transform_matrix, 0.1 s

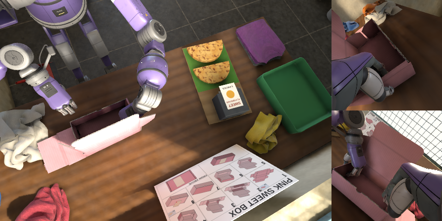R 468 -107 173, 17 4 -98, 97 19 17, 0, tips 21 45 81, 17 48 125, 6 44 74, -10 40 66. L 560 67 29, 0 13 -99, 6 99 13, 7, tips 17 -34 122, 22 -55 122, 6 -56 121, -11 -45 58. Base. Camera 776 39 843, -20 20 -96, 49 87 8
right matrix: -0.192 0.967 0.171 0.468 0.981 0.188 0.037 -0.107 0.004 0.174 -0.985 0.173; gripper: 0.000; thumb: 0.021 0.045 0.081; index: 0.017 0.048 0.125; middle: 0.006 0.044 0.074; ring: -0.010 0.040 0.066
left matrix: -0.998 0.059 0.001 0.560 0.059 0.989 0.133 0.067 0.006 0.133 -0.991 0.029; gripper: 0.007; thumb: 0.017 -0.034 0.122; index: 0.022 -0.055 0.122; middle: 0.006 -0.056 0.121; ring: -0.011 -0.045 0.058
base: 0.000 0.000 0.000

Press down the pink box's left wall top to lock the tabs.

right matrix: -0.191 0.967 0.169 0.469 0.982 0.188 0.036 -0.107 0.003 0.173 -0.985 0.172; thumb: 0.022 0.044 0.081
left matrix: -0.999 0.054 -0.006 0.560 0.053 0.990 0.128 0.067 0.013 0.127 -0.992 0.020; gripper: 0.000; thumb: 0.020 -0.066 0.107; index: 0.021 -0.046 0.120; middle: 0.005 -0.049 0.118; ring: -0.010 -0.044 0.058
